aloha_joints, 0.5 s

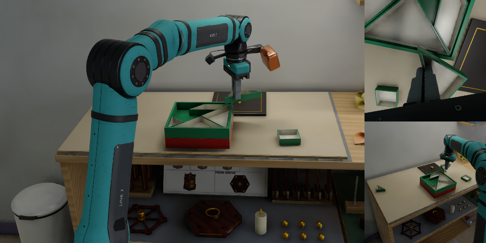R joints 8 13 87 0 80 40, 781 -99 931, 0 0 -100, 74 67 0, 2. Camera -607 -611 1556, 80 42 -43, 43 -90 -6
[0.135, 0.223, 1.524, -0.004, 1.391, 0.700, 0.02]

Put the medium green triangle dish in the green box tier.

[-0.042, 0.126, 1.649, 0.003, 1.360, 0.626, 0.00]
